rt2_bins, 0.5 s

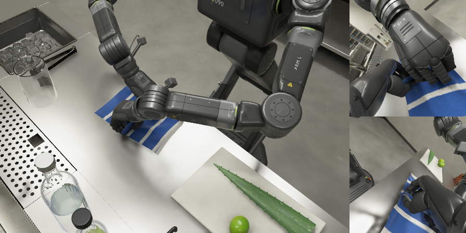R 392 -24 13, 0 2 -100, -20 98 2, 9, tips 16 39 121, 21 60 124, 4 65 124, -13 64 122, -28 65 109. L 488 -6 14, 1 -2 -100, -21 98 -2, 9, tips 16 -39 121, 21 -61 124, 4 -65 124, -12 -63 122, -28 -65 109. Camera 850 549 862, -44 -45 -78, -72 70 0

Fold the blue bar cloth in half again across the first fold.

0 127 133 128 128 128 128 254 128 131 127 128 125 128 128 125 127 128 125 128 128 125 128 127 132 128 128 128 128 253 128 125 127 127 130 128 128 130 127 128 130 128 128 130 128
